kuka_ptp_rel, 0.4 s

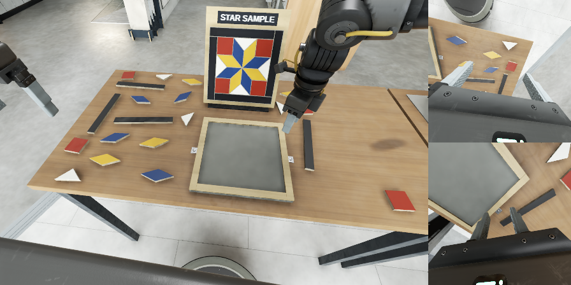R joints 115 18 -114 99 -71 21 -70, 532 -152 125, 0 0 -100, 86 -51 0, 44. L joints -7 134 19 125 -67 39 143, 364 432 262, 0 0 -100, 0 100 0, 110. Torso joints 680. Base. Head 8 52. Camera 125 11 523, 61 9 -79, 14 -99 0

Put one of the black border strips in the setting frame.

R: PTP_REL {A1 -3.31, A2 3.31, A3 -0.48, A4 -1.67, A5 -0.52, A6 -2.96, A7 11.23}
L: PTP_REL {A1 0.05, A2 -0.04, A3 -0.04, A4 0.02, A5 -0.02, A6 -0.01, A7 -0.02}
